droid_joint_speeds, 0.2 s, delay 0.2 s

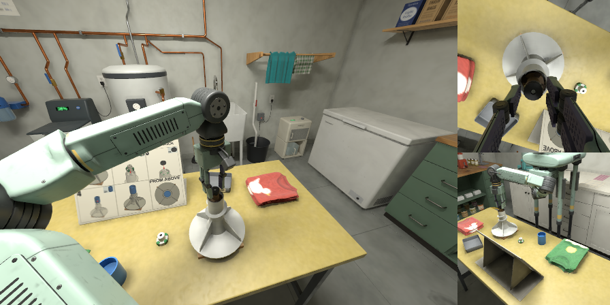R joints -56 115 64 115 56 100 90, 590 -69 1038, 0 1 -100, -37 93 1, 37. Torso joints 616. Base. Camera 243 -23 1369, 83 -22 -52, -25 -97 0

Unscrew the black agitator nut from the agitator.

[0.00, 0.00, 0.00, 0.00, 0.00, 0.00, 0.00, 0.68, 0.000, 0.000, 0.000, 0.00]
